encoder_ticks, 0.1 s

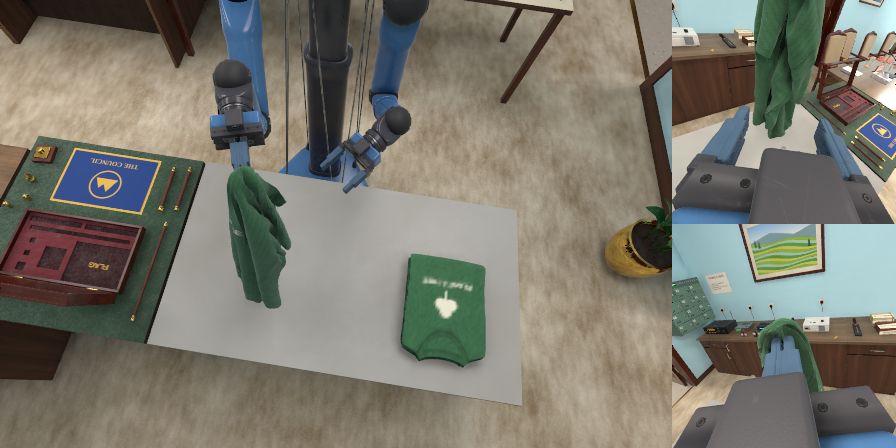R joints -14 41 126 4 -79 -1, 658 -60 754, 95 30 -3, 30 -95 0, 2. L joints 7 -8 142 48 -74 -33, 481 102 480, 73 -63 -26, -66 -76 0, 80. Torso joints 803. Base. Camera 997 134 1396, -39 -1 -92, -13 99 4
1893,2520,3476,2093,1153,2036,2,2125,1957,3668,2597,1212,1670,80,803,0,0,2048

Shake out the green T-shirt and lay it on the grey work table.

1868,2523,3463,2010,1162,2056,0,2065,1950,3661,2534,1273,1698,80,803,0,0,2048
